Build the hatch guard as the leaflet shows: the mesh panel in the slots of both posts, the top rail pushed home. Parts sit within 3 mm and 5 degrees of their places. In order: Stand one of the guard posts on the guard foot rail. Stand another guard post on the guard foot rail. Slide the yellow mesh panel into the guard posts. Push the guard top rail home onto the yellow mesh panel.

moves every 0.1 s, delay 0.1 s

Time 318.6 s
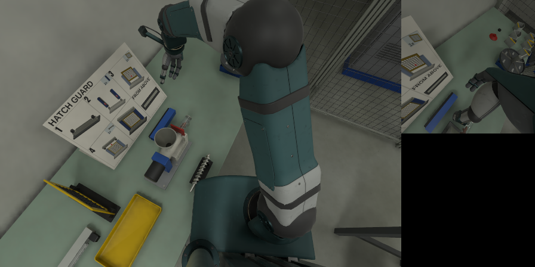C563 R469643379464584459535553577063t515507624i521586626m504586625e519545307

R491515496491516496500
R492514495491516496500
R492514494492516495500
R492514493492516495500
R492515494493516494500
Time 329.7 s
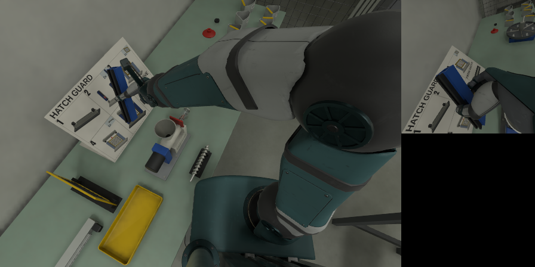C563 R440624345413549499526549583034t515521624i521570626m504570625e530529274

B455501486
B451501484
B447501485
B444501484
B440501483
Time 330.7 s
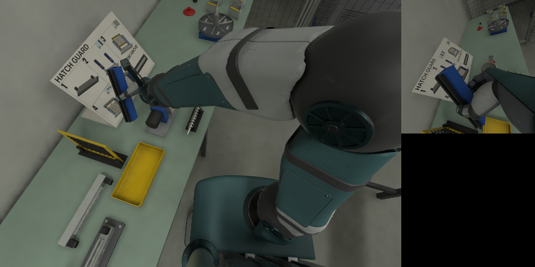C563 R441623345413549499526549583034t515521624i521570626m504570625e530529274

B427501480
B426501480
B426502477
B426502477
R501500501 B426502479
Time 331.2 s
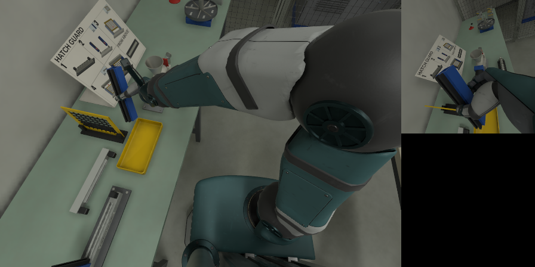C563 R441623346413549499526548583034t515521624i521570626m504570625e530529275

B427502479
B428502479
B429501480
B431501481
B433501480
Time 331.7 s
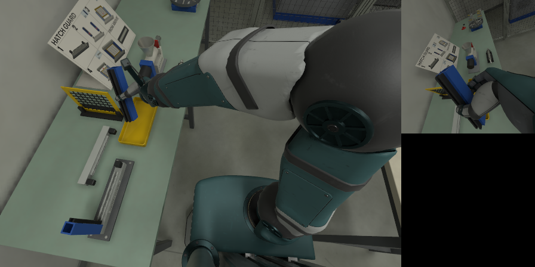C563 R441624346413549499526548583034t515521624i521570626m504570625e530529274

B436501480
B439501482
R499500500 B442501483
B446501484
B449501485
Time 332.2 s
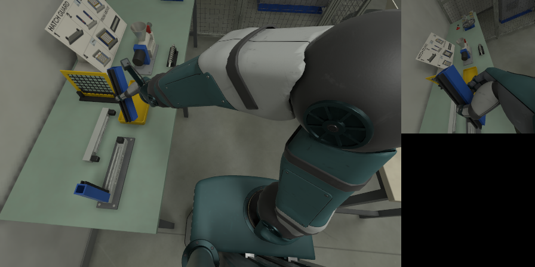C563 R441623345413549499526548583034t515521624i521570626m504570625e530529274

R501499501 B454501486
B458501488
B462501490
R500500500 B467501491
B472501492
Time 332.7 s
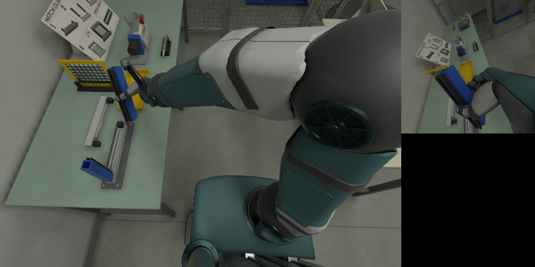C563 R441623346413549499526548583034t515521624i521570626m504570625e530529274

B478500495
B483500496
B488500496
B493500496
hold
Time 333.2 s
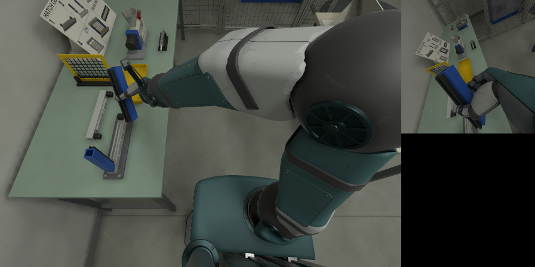C563 R441623345413549499526548583034t515521624i521570626m504570625e530529274

hold
hold
hold
hold
R492506506504498502500 B500500500
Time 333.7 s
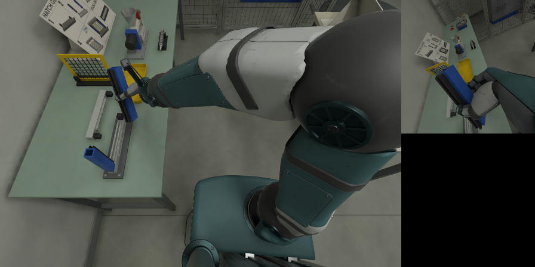C563 R441623345413549499526549583034t515521624i521570626m504570625e530529274

R482513513508496503500
R473520519512495505500
R469524523515494506500
R469526523516494506500t503522495i500485496m500491497
R471528521516495506500
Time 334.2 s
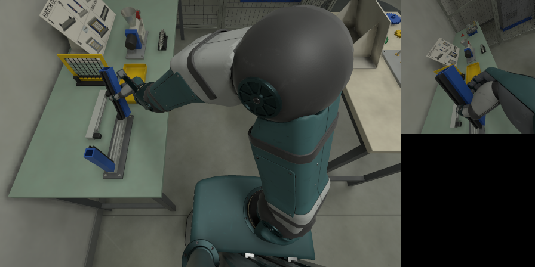C563 R430631353410543500517535592034t515521624i520570626m504570625e517535285

R474530517517495507500
R478533514517496507500
R481536512515497506500
R484536510513497505500
R491529505508498503500
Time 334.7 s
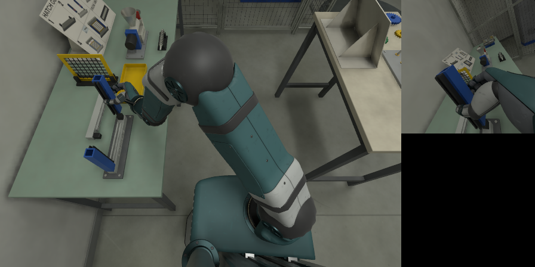C563 R416648362406533504506507600034t515521624i521570626m504570625e497555302

R498519501
R501509500501500501500
R501503500
R501501501
R501500500
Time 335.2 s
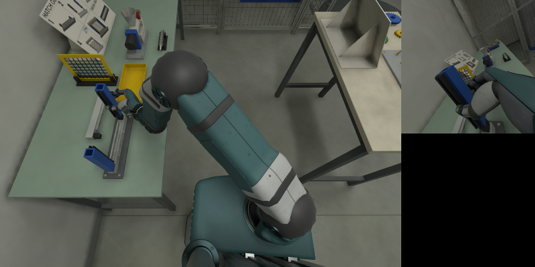C563 R413657363405530505505499600034t515521624i521569626m504570625e491565307

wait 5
R500499499
hold
hold
hold
R500500500
R499502499
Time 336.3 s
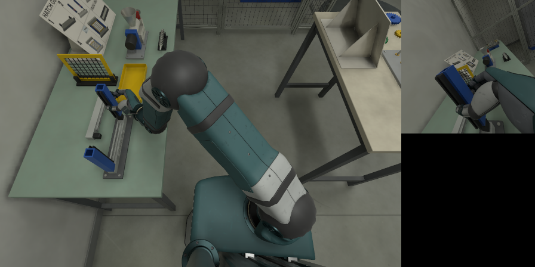C563 R413658363405530505505500600034t515521624i521569626m504570625e491565307

R499504499501500500500
R499505499
R500505500
R500504500500500500500
R500504500
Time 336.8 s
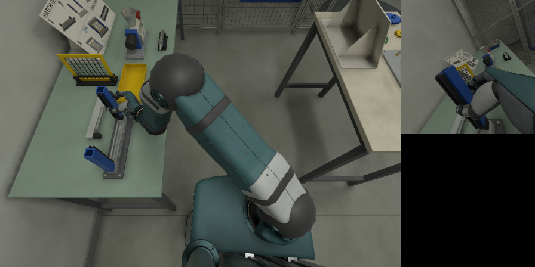C563 R412660363405530504504499600034t515521624i521569626m504570625e490567308

R500504500
R500504500
R501504500
R501505499
R501504499
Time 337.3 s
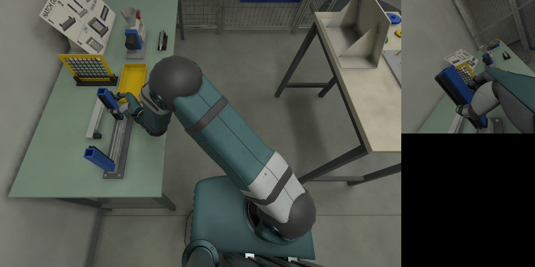C563 R412663363405530504504499600034t515521624i521569626m504570625e489569309

R500504500
R500505500
R500505500
R501505499
R501505499
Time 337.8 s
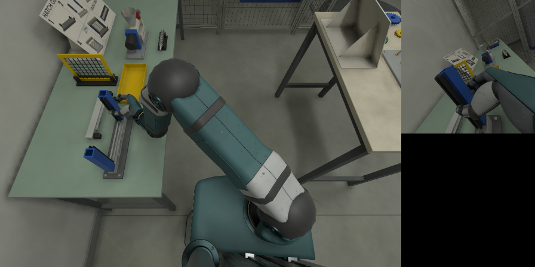C563 R412666363405530504504499600034t515521624i521569626m504570625e488572310

R500504500
R500503500
R501504500
R501504500
hold
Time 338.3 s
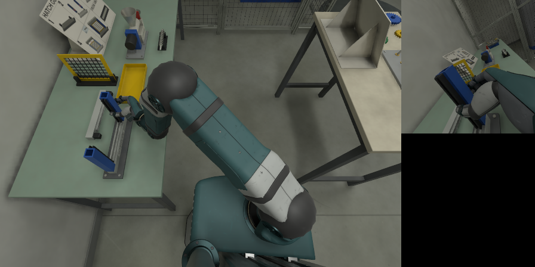C563 R412668363405530504504498600034t516521624i521569626m504570625e487574310

hold
hold
R500501499
Rt501522494
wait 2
Rt500511498i500493498m500495498
Rt500499500i500499500m500499500
R500500499t500498500i500502500m500502500
Rt500496500i500504500m500504500
Rt500491500i500511500m500510500
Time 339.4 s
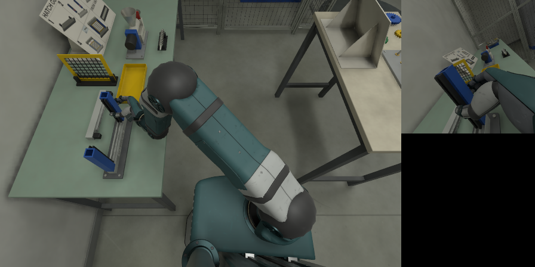C563 R412668363405530504504499600038t516519624i521572626m504572625e487574310

R501498500t500484500i500521499m500519500
R509492500500501500500t499487500i500515500m500514500
R519486502500502500500t499493500i500507500
R527481510500504499500
R530480521500506497500
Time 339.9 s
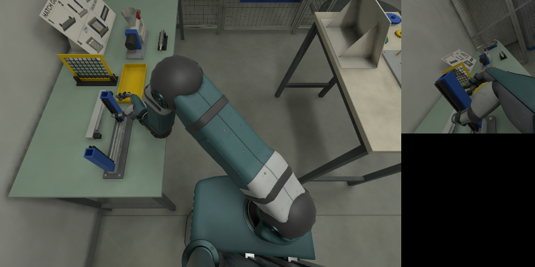C563 R418664364405530507507499600071t515504625i521590626m504589625e489571310

R529482532500507494500
R528485541499507492500
R529486544499508492500
R531487544499508492500
R532487544499507493500
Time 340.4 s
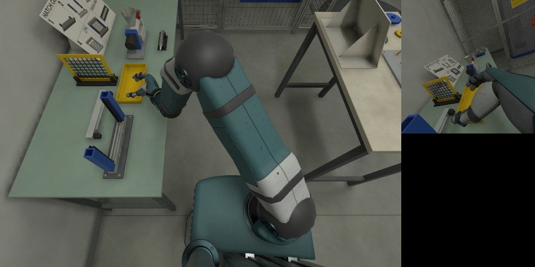C563 R434655383411541518519498598071t515504625i521590626m504589625e501560313

R534487543498507493500
R535487541498507492500
R536487539498507493500
R537487538497507493500
R539487537497506493500
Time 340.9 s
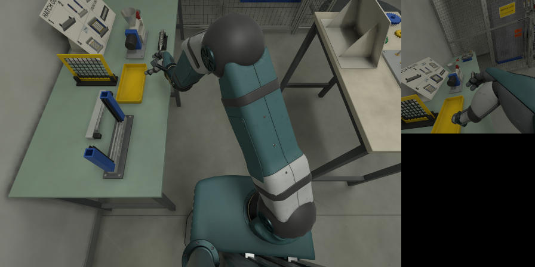C563 R452649406420553528532499595071t515504625i521590626m504589625e512556316

R540486536497506493500
R540486535497506494500
R540487533497506494500
R539487529497505495500
R530490521498504496500
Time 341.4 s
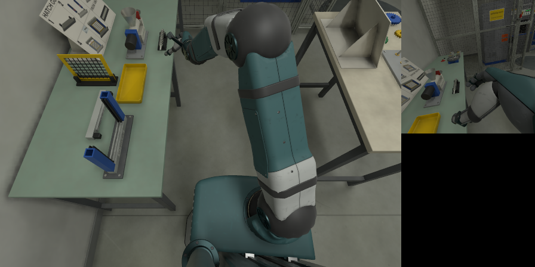C563 R473642424430564532542500591071t515504625i521590626m504589625e522553318

R520494514499502497500
R512497508
R506499504500501500500
hold
hold
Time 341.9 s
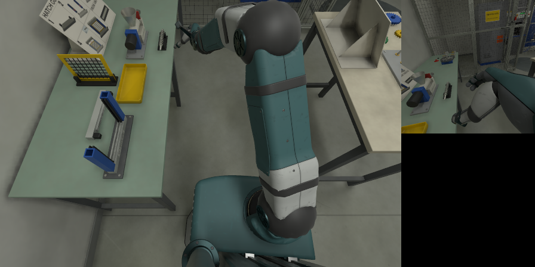C563 R481640430434567533545500589071t515504625i521590626m504589625e526553319

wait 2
B500500501
B501500506
B502500515
R500500500 B504500525
R499500499 B505500536
B507500545
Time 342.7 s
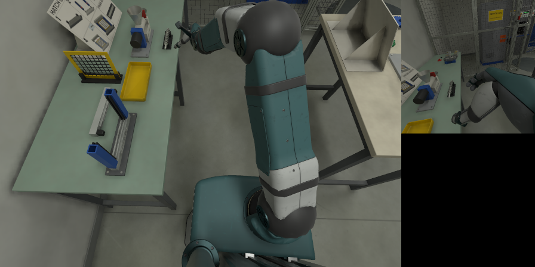C563 R481640430434567534545500589071t515504625i521590626m504589625e526553319

B508500554
R499500500 B510501561
B510501568
B511501572
B512501575
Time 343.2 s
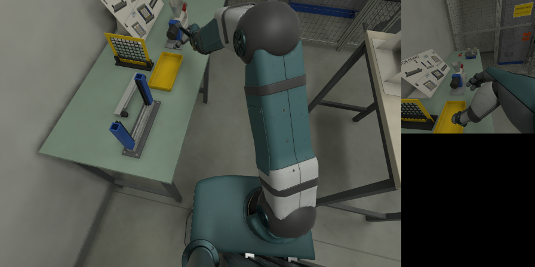C563 R480640429433567533545500589071t515504625i521590626m504589625e526553319

B512501578
B512501579
R499499499 B512501579
B512501577
B511501573
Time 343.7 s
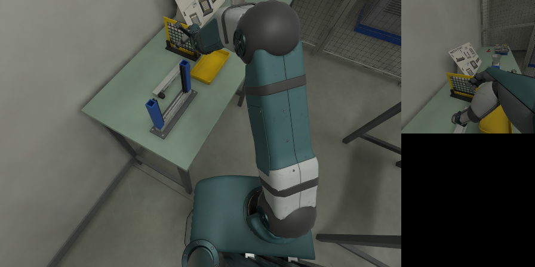C563 R480640429433567533545500589071t515504625i521590626m504589625e526553319

B510501569
B510501563
R501500500 B509501555
B507501547
B505500538
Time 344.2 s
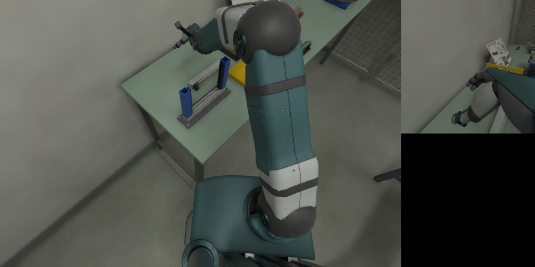C563 R480640429433567533545500589071t515504625i521590626m504589625e526553319

R500499499 B504500529
R501499500 B503500519
hold
R501500500
R501500500
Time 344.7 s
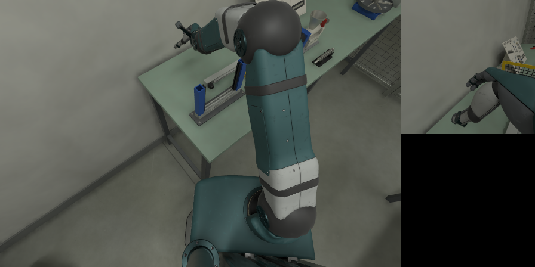C563 R481640429434567533545500589071t515504625i521590626m504589625e526553319

hold
hold
hold
hold
R509500509500502500500t500509500i500491500m500489500
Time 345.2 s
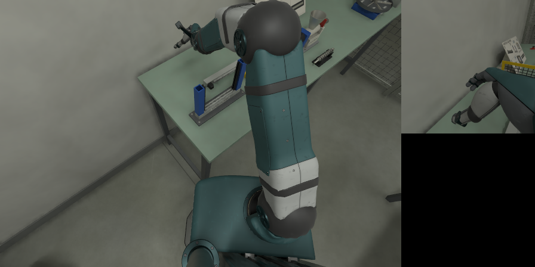C563 R481640430434567534545500589071t515504625i521590626m504589625e526553319

R520501519500504500500t500511500i500490500m500488500
R530501528500506500500t500510500i500490500m500488500
R536500533500506500500t500510500i500489500m500495500
R540500535501507500500t500509500i500494500m500495500
R542500535501507500500t500502500i500494500m500495500
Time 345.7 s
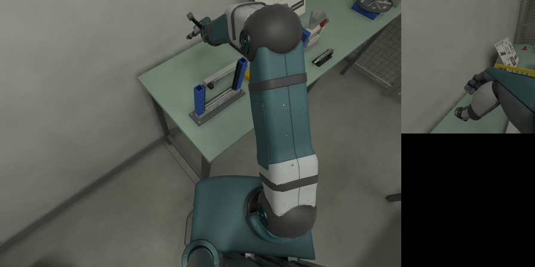C563 R494640443437567539553500585043t515517625i521575626m504576626e530558324

R544500533500507500500t500503500
R545500530500507499500t500504499i500495499m500498499
R546500528501507499500t500503500i500499500m500499500
R546500527501507500500t500501500i500501500
R547500526501507500500
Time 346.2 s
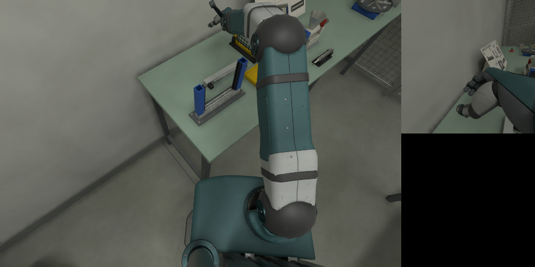C563 R518641460443567547563499577033t515523624i521570626m504571625e537567332

R549500526501507500500
R549500525500507500500
R549501523500506500500
R550501522501506499500
R550501520501506500500
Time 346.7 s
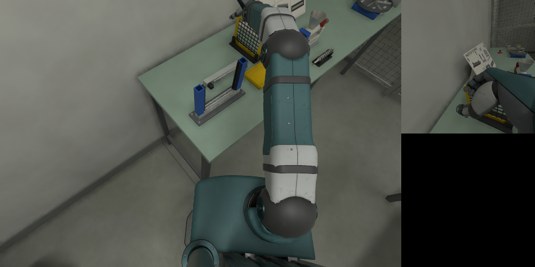C563 R544641473449567554572499569034t515522625i521572626m504571625e547579339

R548503517501506500500
R544506513501506500500
R528511507
R513514502
R504510500
